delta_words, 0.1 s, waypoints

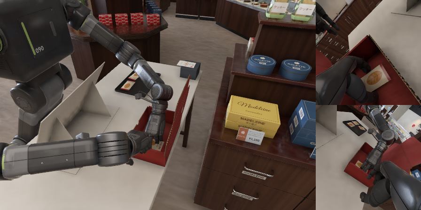R -74 529 402, 3 99 10, 31 -11 94, 25, tips 15 19 124, 15 74 125, 6 44 75, -10 40 66, -22 39 60. L -19 650 560, 5 100 -2, 33 0 94, 64, tips 15 -7 125, 24 -86 126, 6 -86 126, -10 -42 60, -21 -40 55. Base. Camera 1470, 0 62 78, 100 -1 0

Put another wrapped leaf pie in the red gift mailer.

R right 0 ccw 1 open 1t500500500i500500500m500501501r500500499l500501500 L near 1 tipaway 0 open 1t500501500i500499500m500499500r500503503l500500500 B500500500
